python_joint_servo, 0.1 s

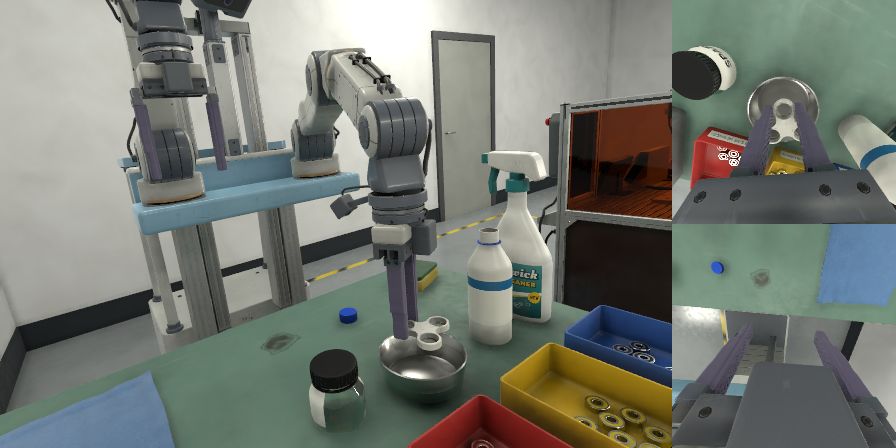R joints 4 0 118 0 62 -3, 587 -204 301, 0 0 -100, 0 -100 0, 80. L joints -21 66 51 0 63 48, 831 -28 78, 0 0 -100, -44 90 0, 28. Torso joints 741. Camera 1153 -321 321, -82 52 -23, 55 83 -11
right.servo_j([0.062, -0.007, 2.067, 0.000, 1.081, -0.061])
right.gripper.move(0.080)
left.servo_j([-0.369, 1.153, 0.887, -0.001, 1.103, 0.829])
left.gripper.move(0.028)
torso.move(0.741)

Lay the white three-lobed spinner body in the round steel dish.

right.servo_j([0.062, -0.006, 2.066, 0.000, 1.082, -0.062])
left.servo_j([-0.371, 1.162, 0.877, 0.000, 1.100, 0.833])
left.gripper.move(0.000)
